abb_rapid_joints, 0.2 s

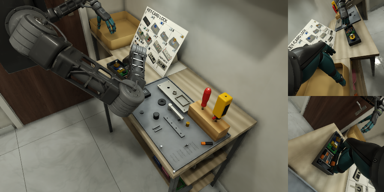R joints 42 42 -69 104 73 -50 -55, 453 -55 65, 26 4 -97, -16 99 -1, 29, tips 14 16 124, 15 75 125, 6 45 63, -10 43 56. L joints 8 42 2 103 74 -87 -53, 473 336 153, 0 -1 -100, -42 91 -1, 96, tips 15 12 123, 21 -106 124, 4 -106 125, -13 -107 122. Torso joints 418. Base. Camera 33 -870 783, 37 60 -71, 85 -53 -1
T_ROB_R: MoveAbsJ [42.3,41.8,-69.4,103.9,72.6,-49.8,-55.0], vmax, fine, tool0;
T_ROB_R: g_MoveTo 29.1;
T_ROB_R: Set_thumb [14.0,15.8,124.4];
T_ROB_R: Set_index [15.0,75.0,125.3];
T_ROB_R: Set_middle [6.3,44.7,62.9];
T_ROB_R: Set_ring [-10.0,42.8,55.8];
T_ROB_L: MoveAbsJ [7.7,41.6,1.7,103.4,74.4,-86.6,-52.7], vmax, fine, tool0;
T_ROB_L: g_MoveTo 96.0;
T_ROB_L: Set_thumb [15.1,12.0,123.1];
T_ROB_L: Set_index [21.1,-105.7,124.2];
T_ROB_L: Set_middle [4.0,-106.2,125.3];
T_ROB_L: Set_ring [-12.5,-106.9,121.6];
Set_torso [418.2];
Set_base [0.0,0.0,0.0];

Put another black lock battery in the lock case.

T_ROB_R: MoveAbsJ [42.3,39.4,-70.0,103.0,70.4,-49.4,-53.7], vmax, fine, tool0;
T_ROB_R: g_MoveTo 13.8;
T_ROB_R: Set_thumb [16.0,33.8,121.4];
T_ROB_R: Set_index [16.3,57.8,122.2];
T_ROB_R: Set_middle [6.3,44.7,62.8];
T_ROB_R: Set_ring [-10.0,42.8,55.7];
T_ROB_L: MoveAbsJ [7.6,41.6,1.7,103.4,74.4,-86.6,-52.8], vmax, fine, tool0;
Set_base [-0.1,0.0,0.0];
